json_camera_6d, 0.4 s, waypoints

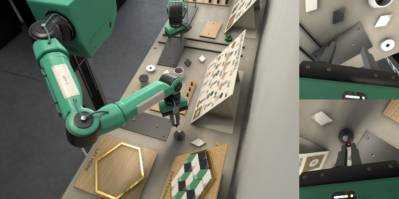R 113 101 1061, 16 77 61, -95 29 -11, 10. L 147 -308 1339, 10 64 77, -88 42 -23, 61. Base. Camera 975, -10 -64 -77
{"right": {"position": [0.113, 0.101, 1.061], "rotation": [0.261, 0.564, -0.783, -0.952, 0.286, -0.111], "gripper": 0.010}, "left": {"position": [0.147, -0.308, 1.339], "rotation": [0.468, 0.650, -0.599, -0.879, 0.416, -0.235], "gripper": 0.061}, "base": [0.000, 0.000, 0.000]}

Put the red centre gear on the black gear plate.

{"right": {"position": [0.040, -0.011, 1.139], "rotation": [0.613, 0.397, -0.683, -0.755, 0.547, -0.361], "gripper": 0.000}, "left": {"position": [0.147, -0.309, 1.339], "rotation": [0.468, 0.650, -0.598, -0.879, 0.416, -0.234], "gripper": 0.061}, "base": [0.000, 0.000, 0.000]}
